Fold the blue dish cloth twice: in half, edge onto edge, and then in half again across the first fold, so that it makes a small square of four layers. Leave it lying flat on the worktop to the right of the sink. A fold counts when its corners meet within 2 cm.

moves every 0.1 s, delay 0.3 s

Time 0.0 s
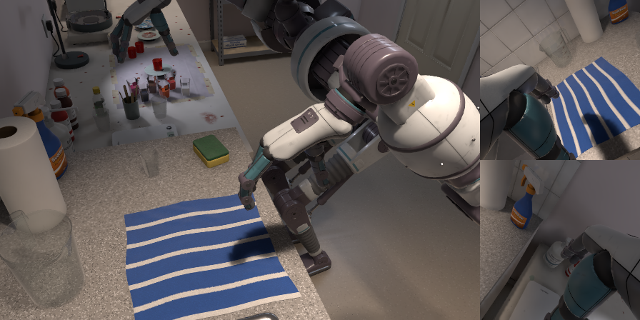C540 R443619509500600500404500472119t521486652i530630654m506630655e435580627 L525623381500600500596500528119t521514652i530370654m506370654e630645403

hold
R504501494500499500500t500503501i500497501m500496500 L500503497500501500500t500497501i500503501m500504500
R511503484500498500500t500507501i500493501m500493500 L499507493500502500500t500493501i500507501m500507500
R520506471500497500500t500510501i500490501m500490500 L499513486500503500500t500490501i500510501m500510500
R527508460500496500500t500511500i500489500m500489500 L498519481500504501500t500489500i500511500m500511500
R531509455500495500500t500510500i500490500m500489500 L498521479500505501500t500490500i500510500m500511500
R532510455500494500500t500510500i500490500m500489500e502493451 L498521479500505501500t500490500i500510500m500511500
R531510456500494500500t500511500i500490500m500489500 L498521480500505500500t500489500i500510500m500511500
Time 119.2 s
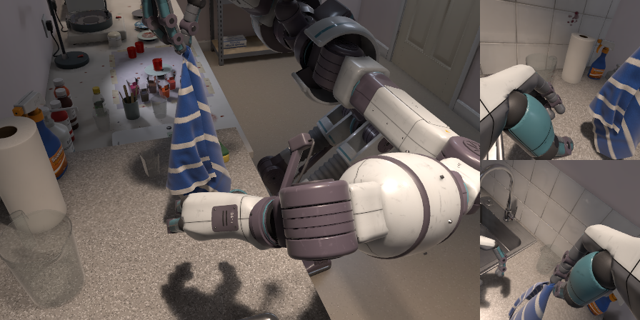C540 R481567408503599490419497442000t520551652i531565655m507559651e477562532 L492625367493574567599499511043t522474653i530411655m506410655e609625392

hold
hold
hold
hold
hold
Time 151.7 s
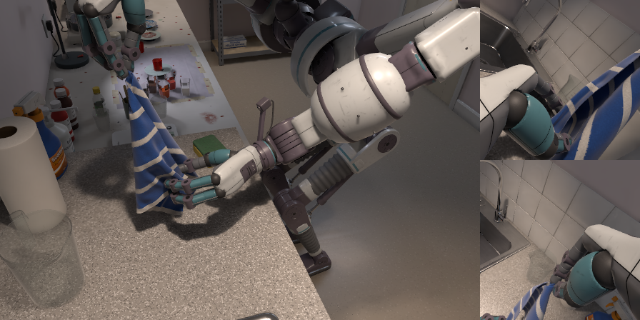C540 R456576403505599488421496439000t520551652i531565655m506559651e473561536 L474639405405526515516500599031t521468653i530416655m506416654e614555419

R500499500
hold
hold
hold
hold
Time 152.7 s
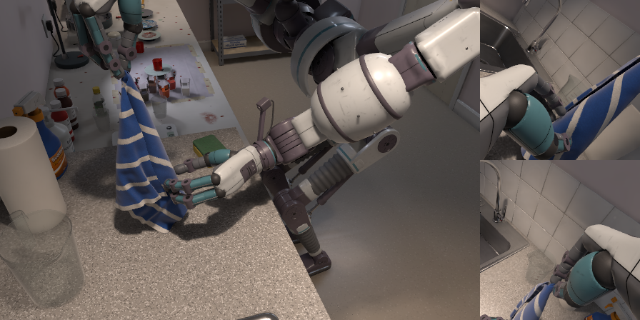C540 R455576403505599488421496439000t520551652i531565655m506559651e473561536 L474639405405526515516500599031t521468653i530416655m506416654e614555419

hold
hold
hold
hold
hold
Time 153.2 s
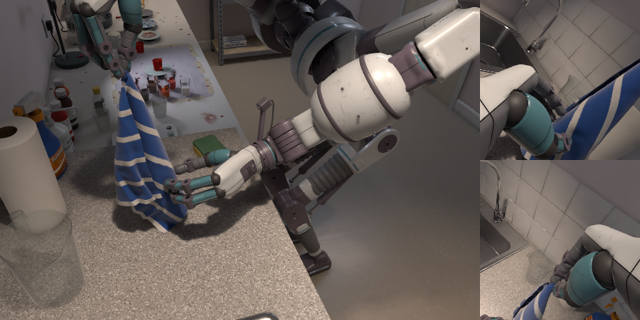C540 R455576403505599488421496439000t520551652i531565655m506559651e473561536 L474639405405526515516500599031t521468653i530416655m506416654e614555419

hold
hold
hold
hold
hold
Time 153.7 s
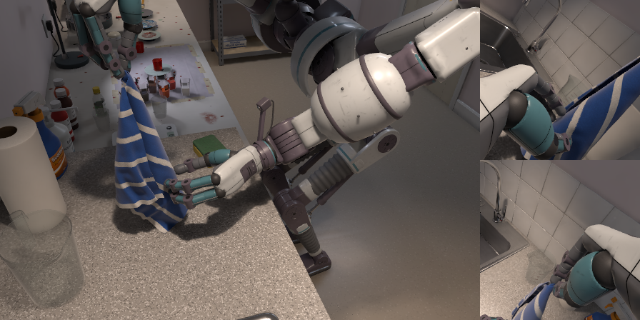C540 R455576403505599488421496439000t520551652i531565655m506559651e473561536 L474639405405526515516500599031t521468653i530416655m506416654e614555419

hold
hold
hold
hold
hold
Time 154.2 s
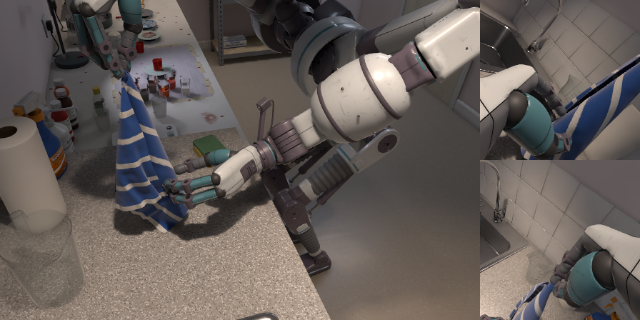C540 R455576403505599488421496439000t520551652i531565655m506559651e473561536 L474639405405526515516500599031t521468653i530416655m506416654e614555419

hold
hold
hold
hold
hold
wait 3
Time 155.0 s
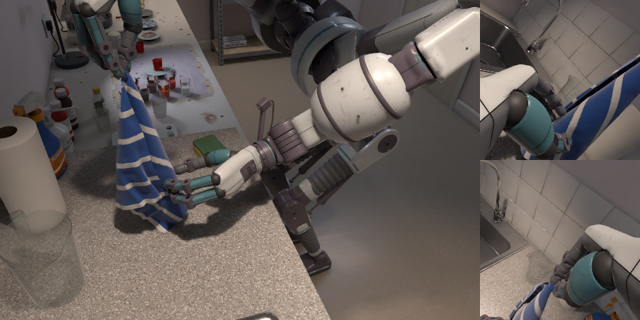C540 R455576403505599488421496439000t520551652i531565655m506559651e473561536 L474639405405526515516500599031t521468653i530416655m506416654e614555419

hold
hold
hold
hold
hold
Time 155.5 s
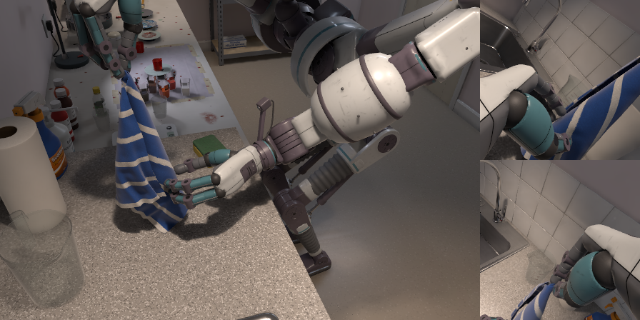C540 R455576403505599488421496439000t520551652i531565655m506559651e473561536 L474639405405526515516500599031t521468653i530416655m506416654e614555419

hold
hold
hold
hold
hold
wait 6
